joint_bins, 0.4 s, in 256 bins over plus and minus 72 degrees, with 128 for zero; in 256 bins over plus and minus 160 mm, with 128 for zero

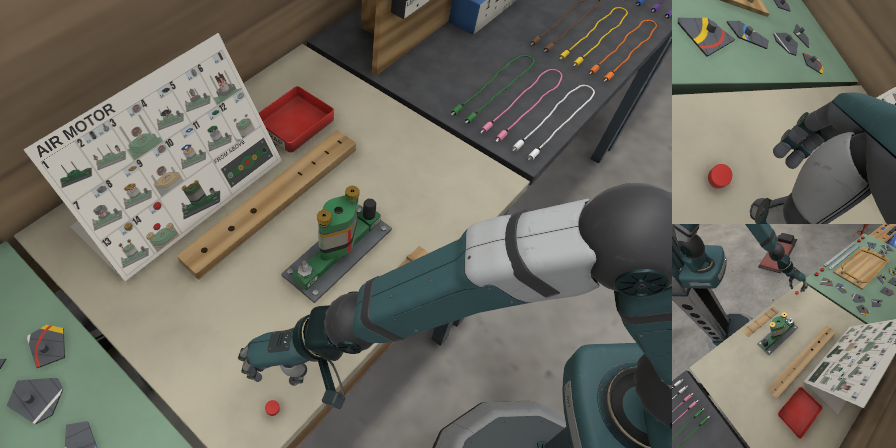R joints 11 26 116 0 2, 599 -92 79, 2 2 -100, 97 -23 2, 43, tips 15 18 124, 21 76 125, 4 76 125. Torso joints 630. Base. Camera 514 238 964, -2 -58 -82, -100 3 0

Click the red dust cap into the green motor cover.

123 136 126 122 126 114 128 128 128 128 128 128 128 128 128 128 128 128 128
